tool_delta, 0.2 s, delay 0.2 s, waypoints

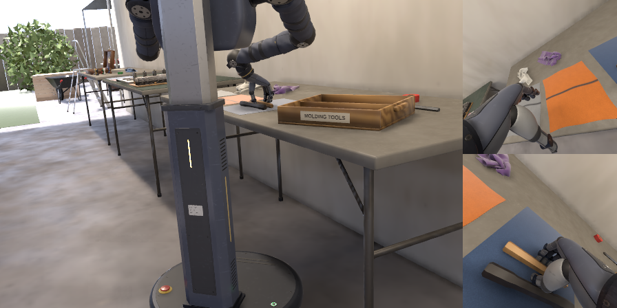R 102 270 1890, 0 100 0, 91 0 41, 26, tips 15 27 124, 21 67 126, 4 68 125, -12 68 122, -28 70 109. L -187 63 2141, 0 100 0, -77 0 -64, 96, tips 15 12 123, 21 -106 124, 4 -106 125, -13 -107 122, -28 -104 102. Base. Camera 1086, -2 25 97, 100 8 0

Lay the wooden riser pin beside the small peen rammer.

R500500501501500500501t500499499i500501500m500500499r500499500 L500500500 B500500501
